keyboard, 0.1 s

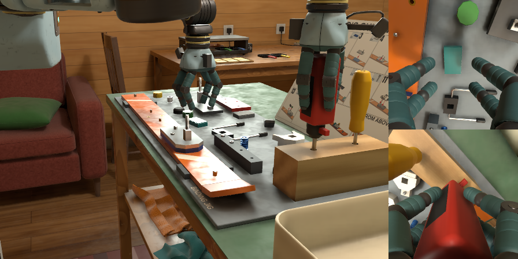R 198 155 653, 1 100 0, -42 1 -91, 25, tips 19 -21 130, 19 20 129, -19 22 130, -19 -23 130. L 8 252 1029, 0 100 0, 83 0 56, 44, tips 19 30 131, 19 -30 131, -19 -30 131, -19 30 131. Base. Camera 1140, 0 30 95, 100 0 0

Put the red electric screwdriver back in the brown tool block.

R> z25 thumb 0 -1 0 index 0 1 0
